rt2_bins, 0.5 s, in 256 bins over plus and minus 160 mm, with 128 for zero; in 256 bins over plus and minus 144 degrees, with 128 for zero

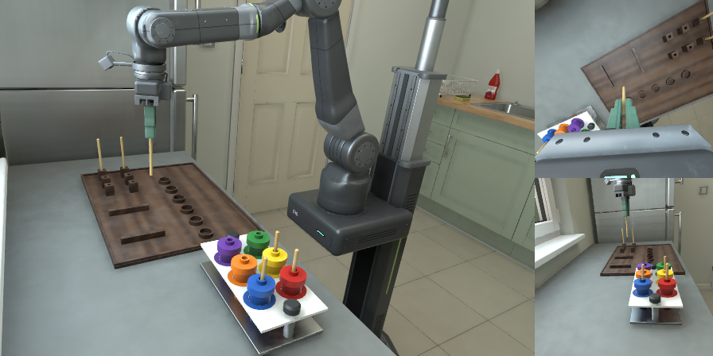R 612 -66 248, 0 -1 -100, -36 -93 1, 6. Base. Camera 836 800 523, -49 -78 -39, -86 50 9

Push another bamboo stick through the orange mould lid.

0 105 222 129 128 128 128 255 128 128 128
